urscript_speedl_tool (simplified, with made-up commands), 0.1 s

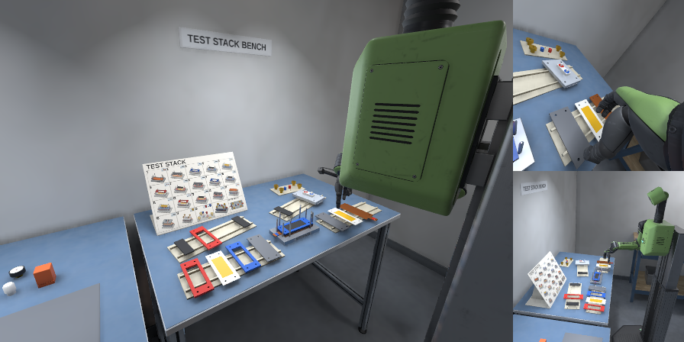R 349 428 874, 3 100 3, 47 -4 88, 69, tips 15 5 124, 24 89 125, 6 89 125, -10 40 66. Base. Camera 559, 0 32 95, 100 -1 0

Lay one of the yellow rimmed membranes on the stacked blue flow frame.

speedl(in_tool([-0.009, 0.073, 0.065, 0.02, -0.01, 0.35]), a=5)
rq_move(72)
set_thumb([0.000, 0.000, 0.000])
set_index([0.000, 0.000, 0.000])
set_middle([0.000, 0.000, 0.000])
set_ring([0.000, 0.000, 0.000])
set_base([-0.001, 0.000, 0.01])
